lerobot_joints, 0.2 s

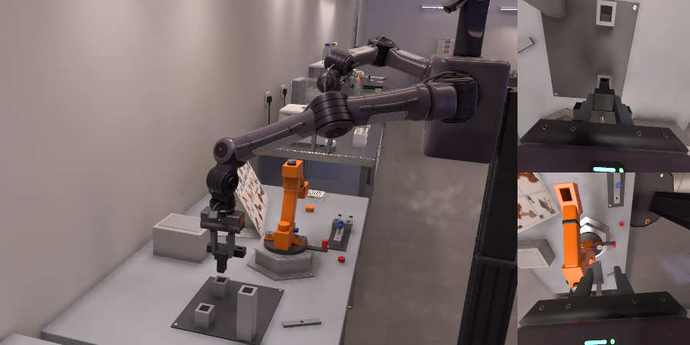R joints 107 28 -101 107 -63 18 79, 440 17 1162, -3 34 -94, -100 -9 0, 37. L joints 83 32 -123 41 -58 25 23, 606 384 932, 1 -5 -100, 100 9 0, 35. Torso joints 878. Base. Camera 98 1473 1525, 34 -90 -29, -93 -36 4
{"right_j1.pos": 107.3, "right_j2.pos": 27.6, "right_j3.pos": -100.8, "right_j4.pos": 106.6, "right_j5.pos": -63.0, "right_j6.pos": 18.4, "right_j7.pos": 78.9, "right_grip.pos": 34, "left_j1.pos": 83.2, "left_j2.pos": 31.9, "left_j3.pos": -122.9, "left_j4.pos": 40.8, "left_j5.pos": -58.3, "left_j6.pos": 25.1, "left_j7.pos": 22.7, "left_grip.pos": 32, "t1.pos": 878.2, "forward.pos": 0.0, "left.pos": 0.0, "turn_left.pos": 0.0}

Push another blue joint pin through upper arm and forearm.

{"right_j1.pos": 103.4, "right_j2.pos": 37.0, "right_j3.pos": -103.1, "right_j4.pos": 113.3, "right_j5.pos": -58.5, "right_j6.pos": 14.8, "right_j7.pos": 75.2, "right_grip.pos": 34, "left_j1.pos": 83.0, "left_j2.pos": 31.7, "left_j3.pos": -122.9, "left_j4.pos": 40.4, "left_j5.pos": -58.1, "left_j6.pos": 25.3, "left_j7.pos": 22.6, "left_grip.pos": 0, "t1.pos": 879.6, "forward.pos": 0.0, "left.pos": 0.1, "turn_left.pos": 0.0}
